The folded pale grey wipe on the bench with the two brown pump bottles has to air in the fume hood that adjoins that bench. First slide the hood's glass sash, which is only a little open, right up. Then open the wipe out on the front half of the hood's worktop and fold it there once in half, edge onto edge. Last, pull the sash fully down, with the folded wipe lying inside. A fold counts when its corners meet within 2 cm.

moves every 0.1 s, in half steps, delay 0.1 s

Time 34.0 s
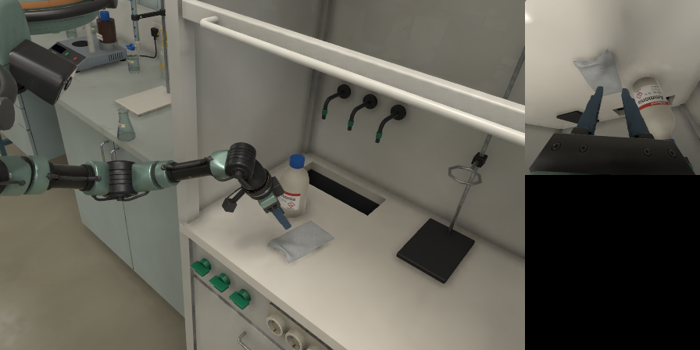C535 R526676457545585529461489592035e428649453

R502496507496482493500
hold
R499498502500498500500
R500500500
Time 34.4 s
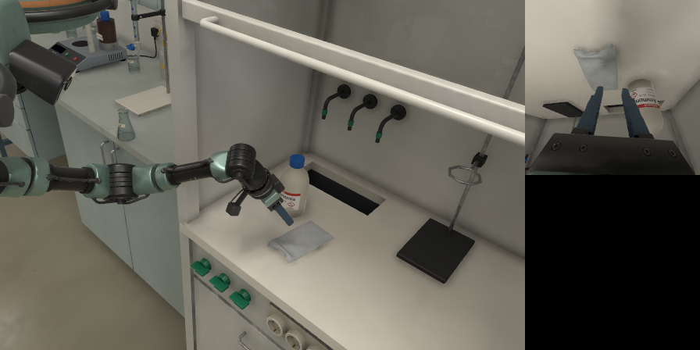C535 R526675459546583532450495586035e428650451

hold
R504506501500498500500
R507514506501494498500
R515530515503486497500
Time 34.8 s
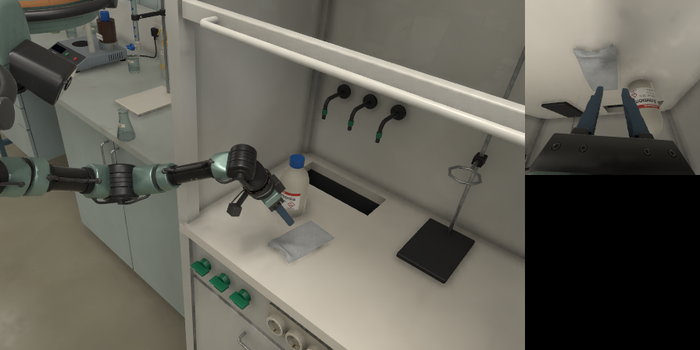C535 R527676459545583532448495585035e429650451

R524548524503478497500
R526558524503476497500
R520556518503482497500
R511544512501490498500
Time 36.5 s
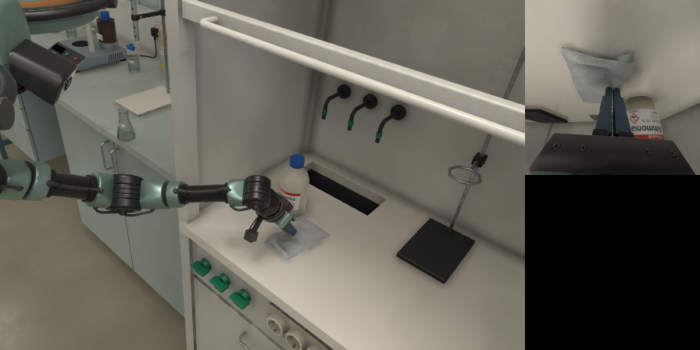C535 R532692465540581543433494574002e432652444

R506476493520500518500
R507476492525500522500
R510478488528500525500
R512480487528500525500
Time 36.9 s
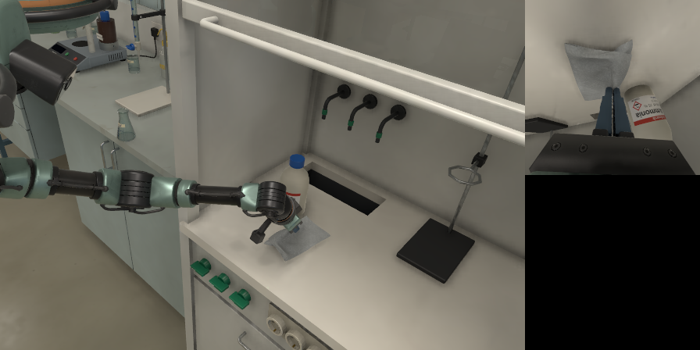C535 R534688463529578556436473572002e440645440

R516482482527502522500
R516486480522502519500
R510492488512502510500
hold
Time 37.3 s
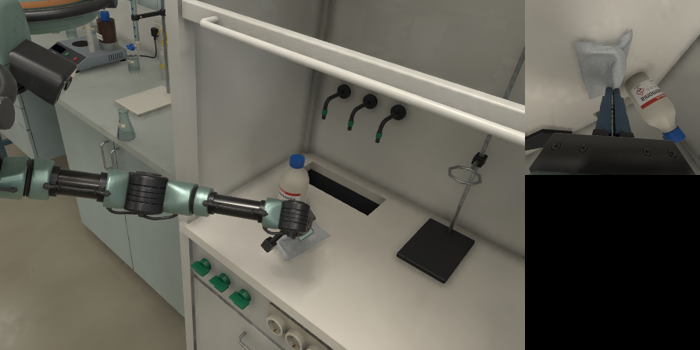C535 R537684459518570569443451565002e450635424

R499500504500500500500
hold
R501500498
hold
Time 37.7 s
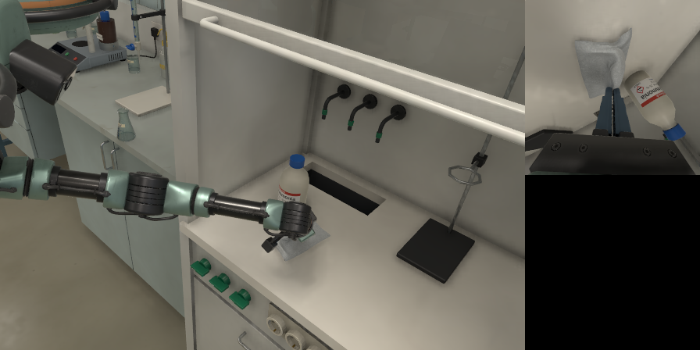C535 R537684459518570569443450565002e451634423

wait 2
R501500498
R510498488501502502500
R522496475501504502500
R526498466497506497500
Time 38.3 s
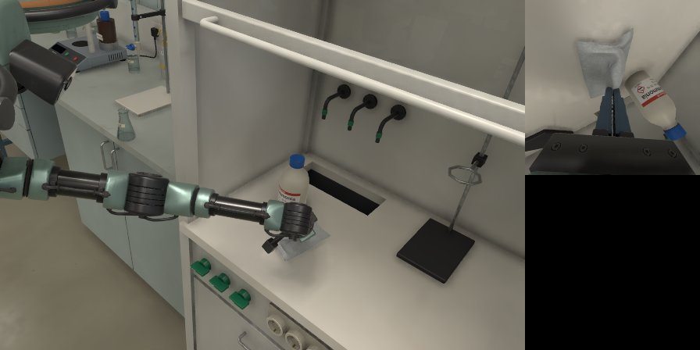C535 R538684458518570569444450565002e452633420

R529500465490506491500
R530504467482506484500
R531504465476506481500
R528510467475506480500
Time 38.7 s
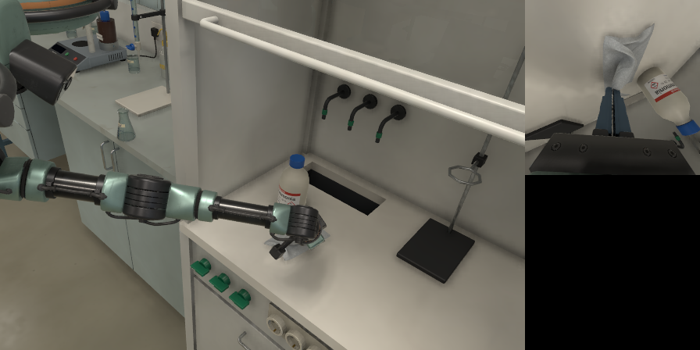C535 R544684451525573563444458571002e453630415

R529512465474506482500
R528514467478506483500
R526516468479506486500
R522520475482506489500
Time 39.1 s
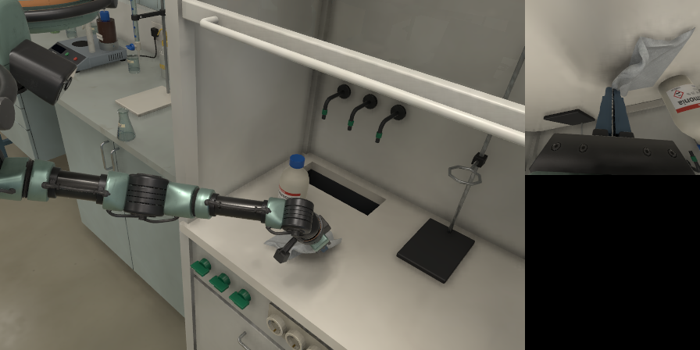C535 R550686444536579549442477579002e451634421

R518520480488504490500
R513516485
R507512490498502499514
R504506495
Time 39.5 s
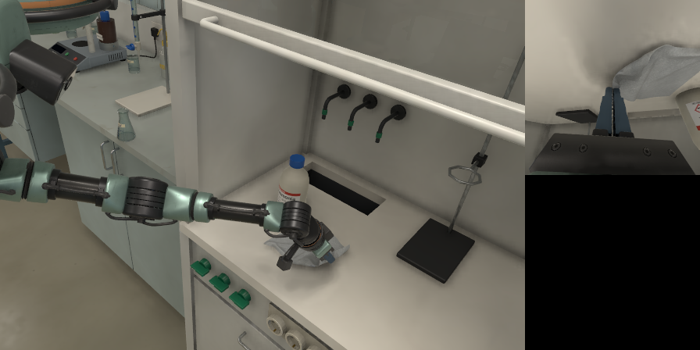C535 R554690439544581539444491582002e451636420

hold
hold
R500498500500500500504
R497488497
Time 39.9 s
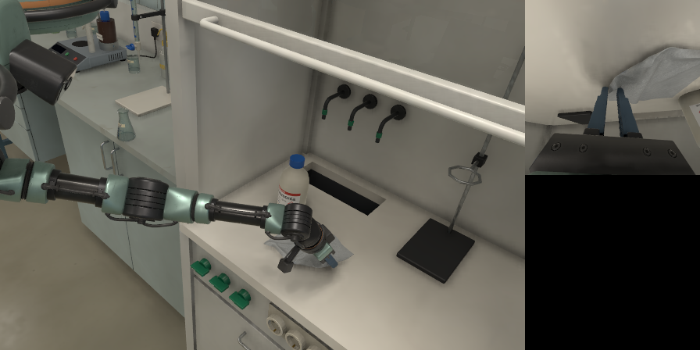C535 R555691438544581539444491583016e451635419

R490476497500500500506e492506529
R473464500498498499500
R452454507494496500504
R432456518492494500500
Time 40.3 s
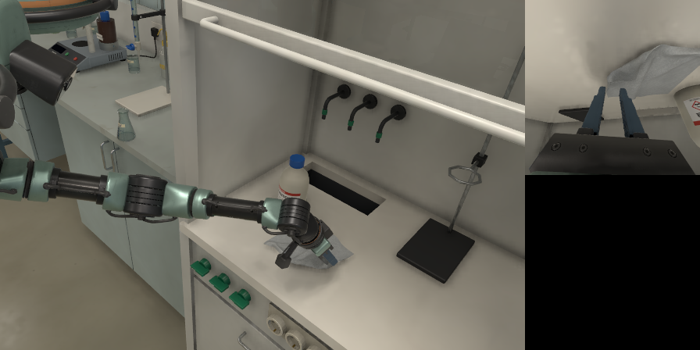C535 R552686438544581538444492582026e449637425

R423462528492494500503
R422468532492494500500
R431472530491494502500
R448480520493494502500
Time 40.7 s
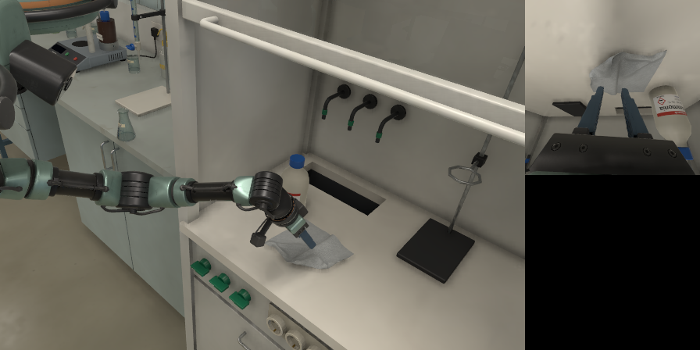C535 R538678442544583536441497581033e439646440

R467488513496496501500
R486494506
hold
R500500500
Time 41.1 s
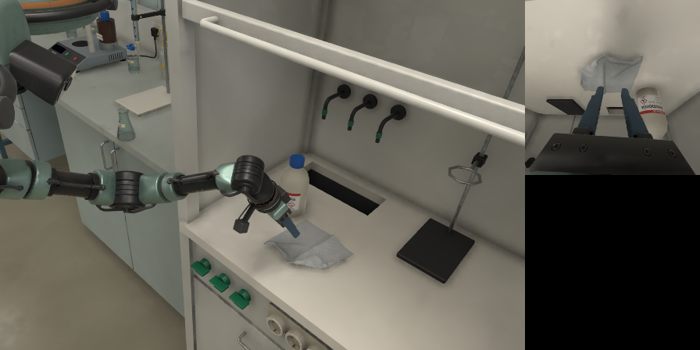C535 R529674446543584533439500579033e434649444

hold
R502502501500502500495
R510510501498508501500e500492506
R522520504497518503485
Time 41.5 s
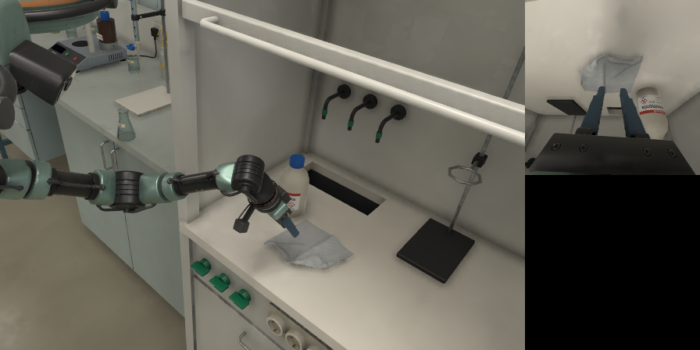C535 R529674445543584532440500580028e435649444

R540534507494534505500
R553550505492546506493
R551560504492544506500
R543560504494536505500
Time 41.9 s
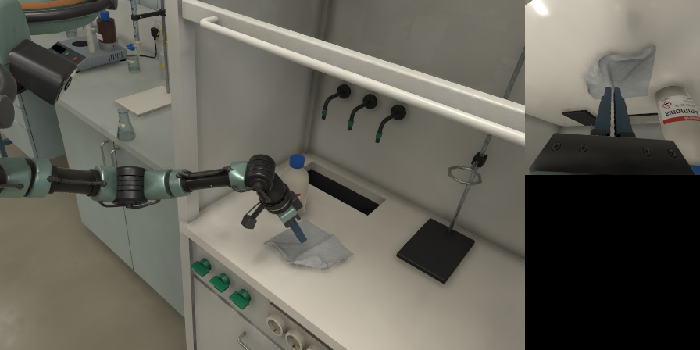C535 R538683447545587517463502593004e436647445

R525550501498522501500
R509538498498510499514
R504520493
R504506487500500500528
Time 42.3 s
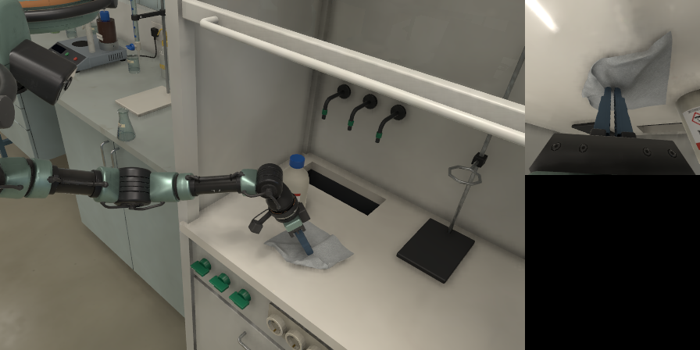C535 R543693447546588508476504597012e438645442

R503504482
R503504482500500500517
R506504481
R505504483500500500517
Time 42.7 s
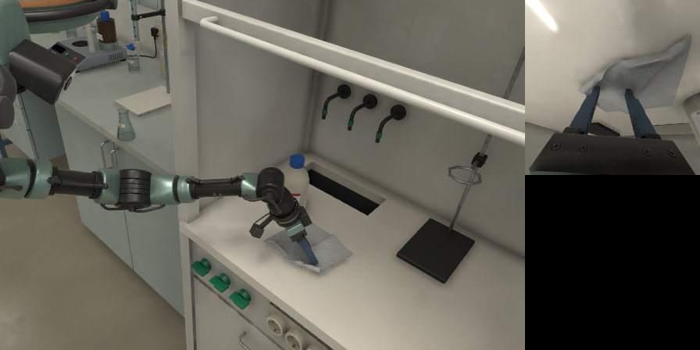C535 R543693443547588508476504597049e439646441

R503504482
R503504482499500502517
R504502480
R503500484
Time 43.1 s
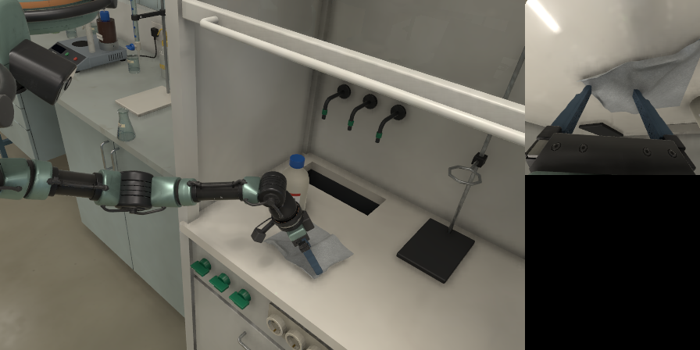C535 R544693440546588508476503597078e440646439

R501488490500498500500
R497468497501496498483
R482446511504482495500e490498522
R465436521506468493469
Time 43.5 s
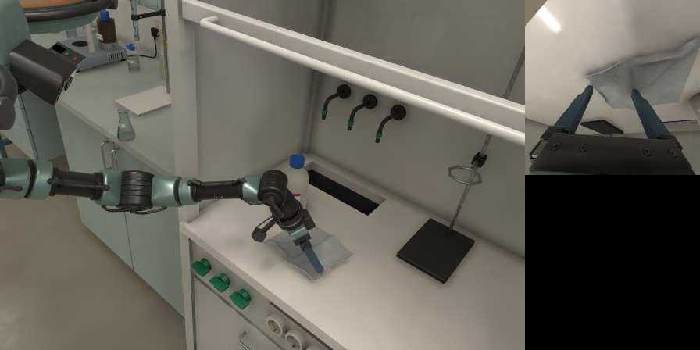C535 R544688438547588510473503596066e440645438

R451440525507458492500
R447452526509456490485
R458466521509464492500
R473480515506476495500
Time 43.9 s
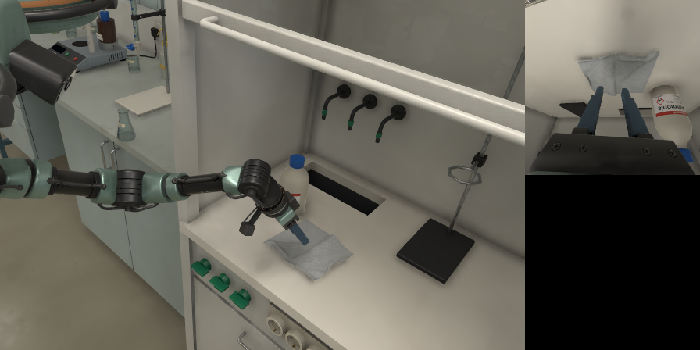C535 R534676443547583530446500584034e436648443

R488490507
hold
R499500502500498500500
hold
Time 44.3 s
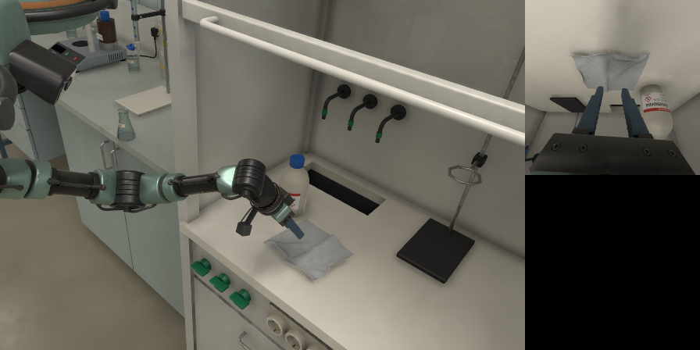C535 R531674445546582534440500580034e435649444

R500500500500500500500
R501502502
R499510512500498500500
R496520530500496500500
R493538554501492498500
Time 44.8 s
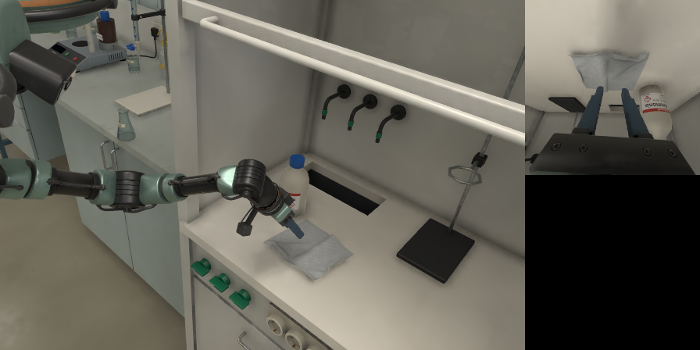C535 R531675446545582535439500579034e435649444

R490552572501490498500e470520518
R488560571501490498500e470520516
R489560559501490498500
R494548534
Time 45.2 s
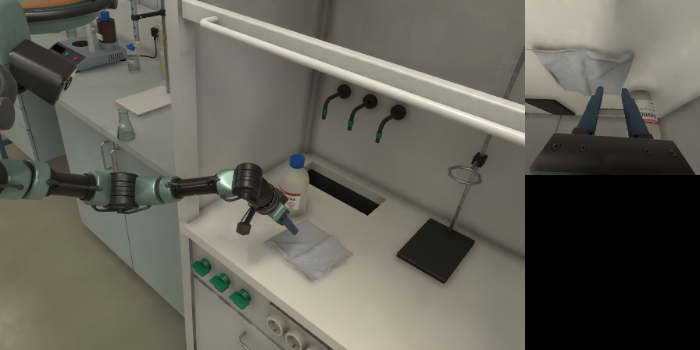C535 R529685460544581538434500575034e429653447

R499534512
R499518502
hold
hold
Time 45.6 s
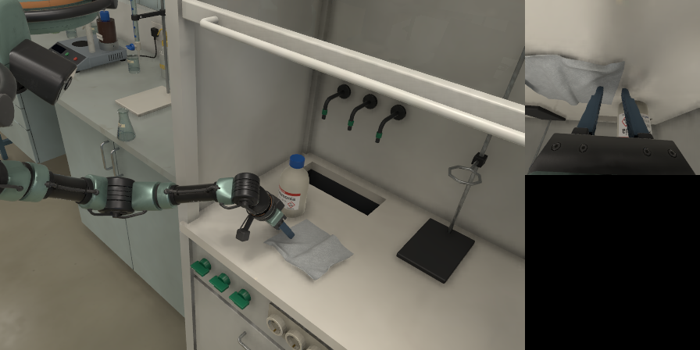C535 R528693464543581539432501573034e427656447

R500502500500500500466
hold
hold
hold
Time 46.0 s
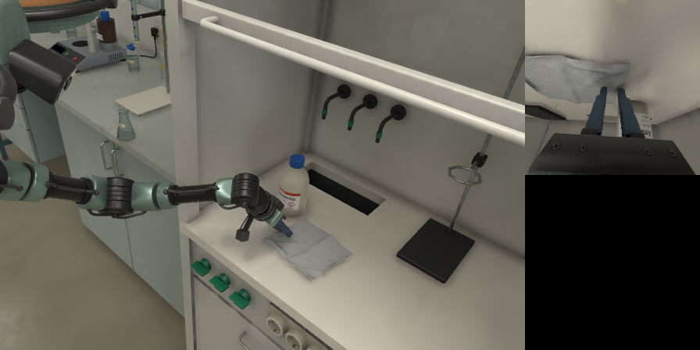C535 R528693464544581539432501573013e427656447

hold
hold
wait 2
R501492498509500511500
R503482497521500521500
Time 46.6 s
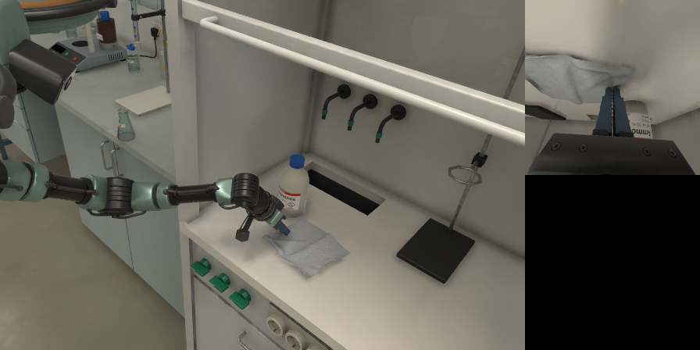C535 R528693464543581540432500573002e427656447

R506474493526500524500
R507474492528498525500
R509476490528500525500
R512478487526500524500
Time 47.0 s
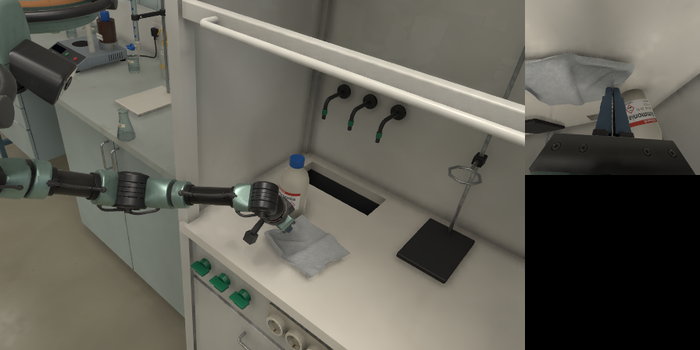C535 R529688463528578556434473570002e437648442

R516484482525500522500
R519486476523502521500
R520490473515504515500
R523494469507504506500
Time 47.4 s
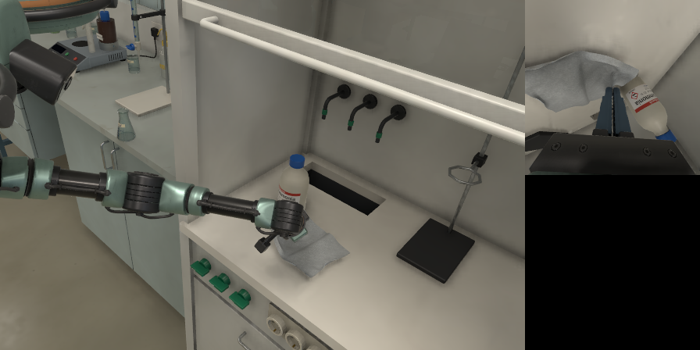C535 R533684458516570569441450564002e448638429

R526498468501504498500
R529500465493506494500
R529502465486506490500
R531504465482504484500
